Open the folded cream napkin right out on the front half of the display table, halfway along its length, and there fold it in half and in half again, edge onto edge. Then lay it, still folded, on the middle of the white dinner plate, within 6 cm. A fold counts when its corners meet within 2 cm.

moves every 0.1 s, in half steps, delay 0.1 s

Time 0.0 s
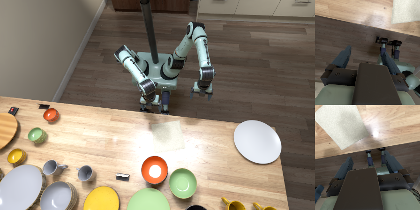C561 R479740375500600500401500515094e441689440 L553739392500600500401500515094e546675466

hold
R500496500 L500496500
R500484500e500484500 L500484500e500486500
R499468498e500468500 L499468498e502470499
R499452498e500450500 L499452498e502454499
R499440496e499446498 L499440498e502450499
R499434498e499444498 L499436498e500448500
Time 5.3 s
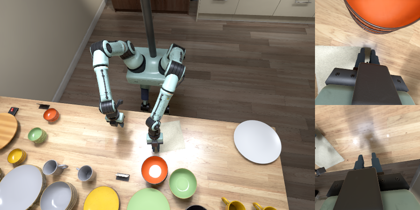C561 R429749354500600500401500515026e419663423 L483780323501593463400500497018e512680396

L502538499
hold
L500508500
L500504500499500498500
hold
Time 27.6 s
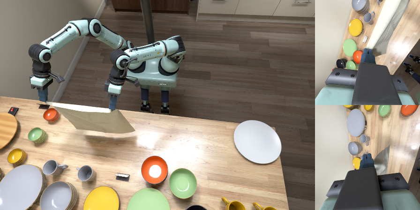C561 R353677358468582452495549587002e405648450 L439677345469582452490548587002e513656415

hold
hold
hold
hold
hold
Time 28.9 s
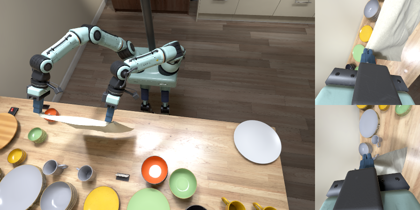C561 R349677336463567436491566575002e405655437 L436677323463567436488565575002e508663409

R489534428482500503500 L489536428481504499500
R498572492508502493500 L500570492506502492500
R506598546528502483500 L507598544527502486500e520504492
R511608570536502481500 L512606567536502481500
R512612574540502480500 L512612574540502480500
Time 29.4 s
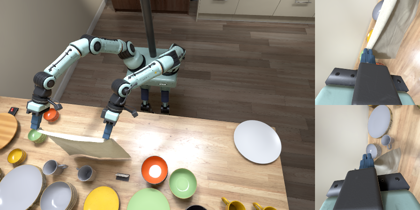C561 R348687327463564433491570571002e404659432 L434687313463564433491570571002e507667405

R511614572542502479500 L511614572542502479500
R511612572542502479500 L513612571540502480500
R512608574539502478500 L514610573539502478500
R511606576535504479500 L514606575535502479500
R509604577533504479500 L512604576533502479500
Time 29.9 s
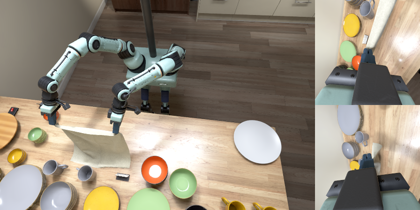C561 R350711343473586456501546589002e403659434 L437712329474586456502546589002e509668403

R511604576532502480500 L512602576532504480500
R511602576532502480500 L514602575533504479500
R511602576532502480500 L514602575533502479500e494528481
R511600576532504480500 L514600575532502480500
R511600576532502480500 L513600578532502480500
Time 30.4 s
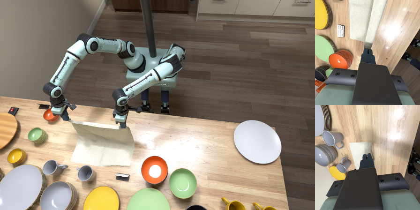C561 R353736361488597481509520598002e399662433 L440737348489598481509520598002e508673400

R511598576532502480500 L514598575530502481500
R509590572524502484500 L514592573524502484500
R508582569516502491500 L512582567516502491500
R507574565 L513574565507502496500
R507570565502502499500 L513570563502502499500
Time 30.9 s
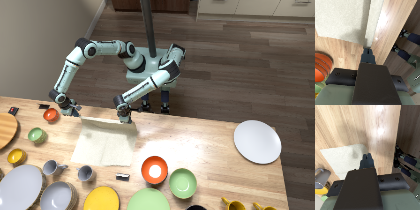C561 R355755376500600499512501599002e396665431 L443755362500600499512501599002e507678398

R507566563500504500500 L512568561500502500500
R507566563 L512568559500502500500
R506566561 L512568559502502499500e505510494
R506568561500502500500 L514568560502504499500
R507568563 L515568562
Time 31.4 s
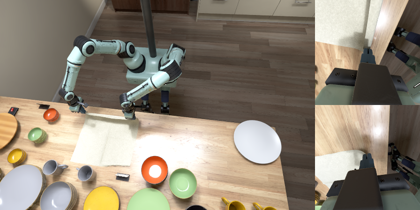C561 R356772391500600500514500599002e393664434 L445772377500600500514500599002e508679397

R507564558500504500500 L514564559
R505544543 L508544541
L504522520
hold
hold
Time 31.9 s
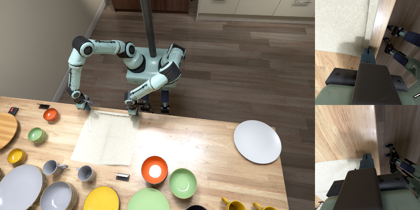C561 R358782400500600500516500599002e391666435 L447782387500600500515500599002e507680396

hold
hold
R498500509 L506500513
R499500519 L508500527
R500498529 L512498538
R501498531 L510498539
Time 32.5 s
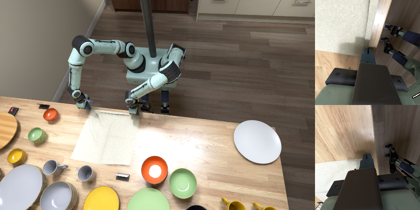C561 R358782402500600500515500599002e391665435 L448782389500600500515500599002e507679397

R500498521 L508498525
L503500511
hold
hold
hold
R498498515 L505500517
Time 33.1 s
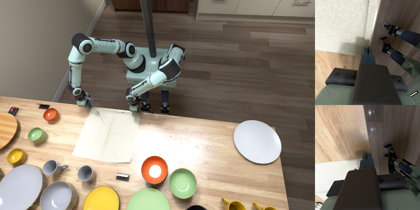C561 R358782406500600500516500599002e390664437 L449782394500600500515500599002e507677398

R500498529 L510500533
R500498529 L510498533
L506498519
hold
hold
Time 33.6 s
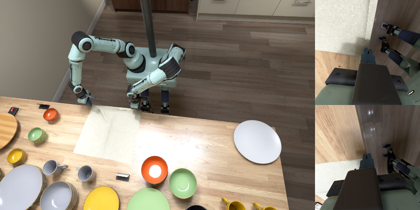C561 R359782410500600500515500599002e390662440 L450782399500600500515500599002e507675399

hold
R498500499501500502540 L502500499499500498540
R498500499501500502540 L501500498499500498540
R498500499500500500538 L499500498500502500540
R499498498 L499500498500502500513
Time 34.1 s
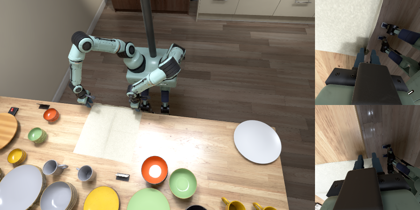C561 R358782410500600500515500599050e390662439 L450782399500600500515500599046e506675399

hold
hold
hold
hold
hold
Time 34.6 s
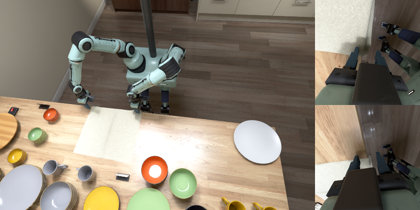C561 R358782410500600500516500599050e390662440 L450782399500600500516500599050e506675399

hold
R500512508 L502510506
R499520517 L505518515
R500520534 L512520532e496502499
R497510545 L515510542e499492504
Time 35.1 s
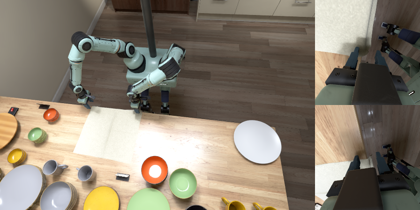C561 R358784411500600500516500599050e389663440 L450784400500600500516500599050e506675399

R497500553 L519498549e503484510
R496490549 L518488547
R495470531 L515470529
R496452507 L506452506
R499444475 L494444475
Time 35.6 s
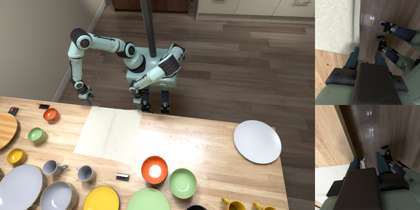C561 R357782421500600500515500599050e389659446 L454782409500600500516500599050e508670402

R503450455 L485450458
R502468460 L486468462
R500484479
hold
R500500500
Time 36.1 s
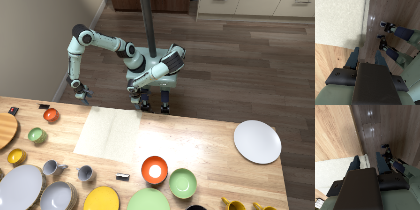C561 R357774414500600500516500599050e392657446 L452774403500600500516500599050e511669403

hold
hold
hold
R500500500
hold
R502498487499492502490 L497498489499492502490
